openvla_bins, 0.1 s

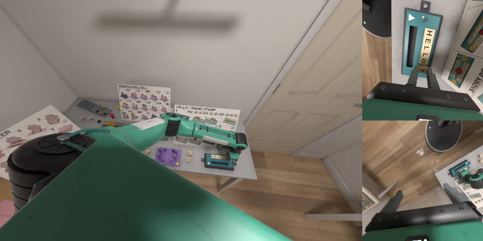R 528 174 279, 0 62 78, -88 -38 30, 110. L 301 235 785, 1 61 79, 12 -78 61, 23. Base. Head 29 52. Camera 822, 0 -62 -78

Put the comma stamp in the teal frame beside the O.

128 128 128 128 128 128 255 128 129 129 128 128 128 0 128 128 128 128 128
